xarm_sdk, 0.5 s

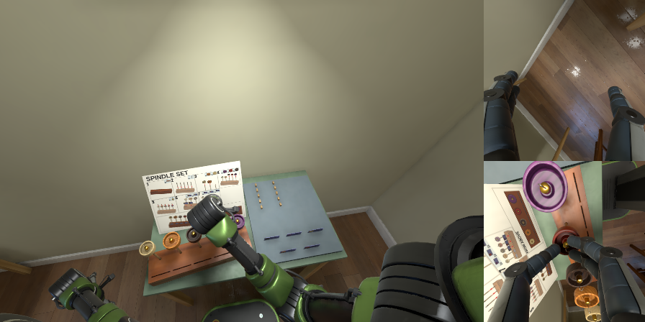R 414 39 1031, 0 0 -100, -100 9 0, 10, tips 0 -14 146, 12 13 147, -12 13 147. L 322 558 741, 30 29 -91, -71 -57 -42, 126, tips 0 75 145, 12 -74 147, -12 -74 147. Base. Head -9 49. Camera 110 -10 1716, 65 -10 -75, -15 -99 0
right.set_servo_cartesian([413.5, 39.1, 1030.6, -179.9, 0.0, -95.4])
right.set_gripper_position(70)
right.move_thumb(0.0, -14.5, 145.7)
right.move_index(11.5, 12.8, 146.8)
right.move_middle(-11.5, 13.4, 146.6)
left.set_servo_cartesian([322.0, 558.4, 740.5, -155.4, 2.0, -50.2])
left.set_gripper_position(850)
left.move_thumb(0.0, 75.2, 145.4)
left.move_index(11.5, -74.1, 146.5)
left.move_middle(-11.5, -74.1, 146.5)
base.move(0.0, 0.0, 0.0)
head.move(-8.7, 48.7)

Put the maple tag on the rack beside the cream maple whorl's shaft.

right.set_servo_cartesian([413.5, 39.4, 1039.7, -179.9, 0.0, -95.4])
right.set_gripper_position(239)
right.move_thumb(0.0, -26.2, 145.5)
right.move_index(11.5, 25.7, 146.8)
right.move_middle(-11.5, 25.2, 146.6)
left.set_servo_cartesian([314.4, 558.4, 740.4, -155.4, 2.0, -50.2])
